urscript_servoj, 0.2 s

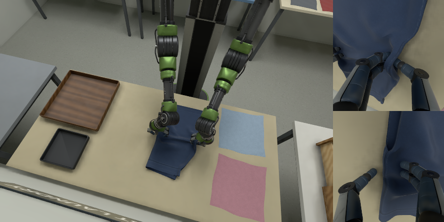R joints -18 34 31 -37 -74 -68, 601 -107 23, -1 7 -100, -17 98 8, 52, tips 0 -35 145, 12 34 147, -12 34 147. L joints -11 27 46 -21 -72 -81, 598 108 30, -2 -34 -94, 16 93 -34, 0, tips 0 13 143, 12 -2 144, -12 -1 146. Torso joints 779. Base. Camera 956 -1 1016, -46 -9 -88, -26 97 3
servoj([-0.3161, 0.5954, 0.5348, -0.6447, -1.2932, -1.1954]) # right
rq_move(151) # right
set_thumb([0.000, -0.035, 0.145]) # right
set_index([0.012, 0.034, 0.147]) # right
set_middle([-0.012, 0.034, 0.147]) # right
servoj([-0.2001, 0.4663, 0.8006, -0.3752, -1.2619, -1.4083]) # left
rq_move(255) # left
set_thumb([0.000, 0.013, 0.143]) # left
set_index([0.012, -0.002, 0.144]) # left
set_middle([-0.012, -0.001, 0.146]) # left
set_torso([0.779])
set_base([0.000, 0.000, 0.0000])

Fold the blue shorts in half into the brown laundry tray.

servoj([-0.3166, 0.6015, 0.5169, -0.6468, -1.2843, -1.1877]) # right
rq_move(150) # right
set_thumb([0.000, -0.009, 0.131]) # left
set_index([0.012, 0.014, 0.135]) # left
set_middle([-0.012, 0.019, 0.134]) # left
set_base([0.000, 0.000, 0.0001])
